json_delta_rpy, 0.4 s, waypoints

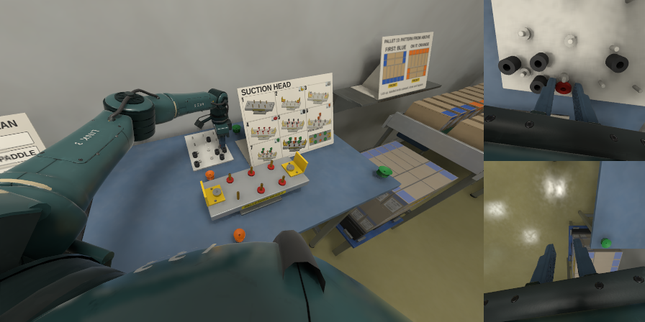R 391 -401 1162, 0 0 -100, 64 77 0, 29. L 622 250 872, -1 0 -100, 84 54 0, 27. Base. Head 15 46. Camera 107 21 1340, 67 18 -72, 26 -97 0

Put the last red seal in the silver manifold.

{"right": {"position": {"x": 0.0, "y": 0.1, "z": 0.0}}, "left": {"position": {"x": 0.1, "y": 0.1, "z": -2.0}, "rotation": {"roll": 0.0, "pitch": -0.1, "yaw": 0.0}, "grip": 0.00}}
